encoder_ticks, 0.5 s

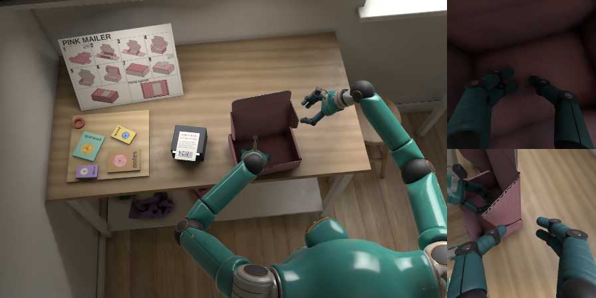R joints 68 26 -28 63 73 -77 53, 623 -28 974, 22 61 -77, 94 -34 0, 49, tips 0 -34 145, 12 33 147, -12 32 147. L joints 44 41 -44 100 33 -71 132, 546 156 823, 54 -12 -83, -22 -98 0, 21, tips 0 22 145, 12 -20 147, -12 -13 143. Torso joints 487. Base. Camera -128 297 2286, 44 -2 -90, -9 -100 -3
2823,2342,1728,2769,2881,1171,2647,49,0,-34,145,12,33,147,-12,32,147,2551,2512,1548,3188,2426,1236,3553,21,0,22,145,12,-20,147,-12,-13,143,487,0,0,2048

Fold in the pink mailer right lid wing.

2919,2248,1755,2525,2968,1160,2388,19,0,-12,140,12,16,143,-12,16,143,2543,2512,1544,3169,2428,1253,3544,40,0,22,145,12,-21,147,-12,-50,150,486,0,0,2048
